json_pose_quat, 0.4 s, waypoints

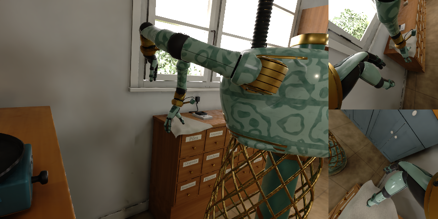R 333 -267 780, -27 -26 -93, 68 63 -37, 81, tips 13 -11 103, 18 89 104, 4 90 105. L 432 -104 1035, 0 1 -100, -9 100 1, 46, tips 13 -9 105, 17 -69 105, 3 -69 105. Camera 217 682 1088, 19 -96 -22, -98 -21 7
{"right": {"position": [0.333, -0.267, 0.780], "rotation": [0.076, -0.392, -0.900, 0.175], "gripper": 0.081, "thumb": [0.013, -0.011, 0.103], "index": [0.018, 0.089, 0.104], "middle": [0.004, 0.090, 0.105]}, "left": {"position": [0.432, -0.104, 1.035], "rotation": [0.001, 0.044, -0.999, -0.003], "gripper": 0.046, "thumb": [0.013, -0.009, 0.105], "index": [0.017, -0.069, 0.105], "middle": [0.003, -0.069, 0.105]}}

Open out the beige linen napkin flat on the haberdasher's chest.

{"right": {"position": [0.348, -0.250, 0.786], "index": [0.019, 0.089, 0.105], "middle": [0.003, 0.090, 0.105]}, "left": {"thumb": [0.013, -0.010, 0.105], "index": [0.017, -0.068, 0.105], "middle": [0.003, -0.069, 0.106]}}
